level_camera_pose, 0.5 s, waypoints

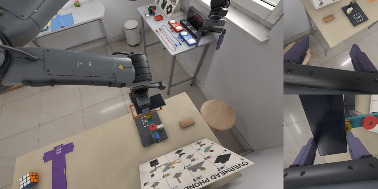R -48 540 263, 0 100 -1, 33 -1 -94, 70. L 303 483 568, -24 69 -69, -94 0 33, 94. Base. Camera 818, -9 86 51, 100 10 0
R488635316500600499533499406070 L576621392476569431406500533094 B500500500

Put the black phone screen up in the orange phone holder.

R482641317499600500531500405060
